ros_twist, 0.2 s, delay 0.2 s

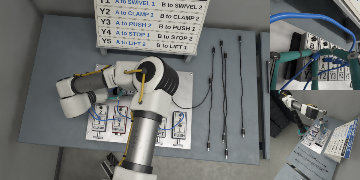R 418 -511 67, 4 -75 -66, -85 -38 38, 21, tips 0 -17 200, 15 9 200, -15 8 200. Base. Camera 148 -366 1083, 19 -15 -97, -64 -77 -1

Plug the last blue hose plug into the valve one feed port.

twist: {linear: {x: -0.002, y: 0.001, z: -0.003}, angular: {x: 0.00, y: 0.00, z: -0.14}}
gripper: {position: 0.019}
thumb: {thumb_x: 0.000, thumb_y: 0.000, thumb_z: 0.000}
index: {index_x: 0.000, index_y: 0.000, index_z: 0.000}
middle: {middle_x: 0.000, middle_y: 0.000, middle_z: 0.000}
cmd_vel: {linear: {x: 0.000, y: 0.000}, angular: {z: 0.00}}
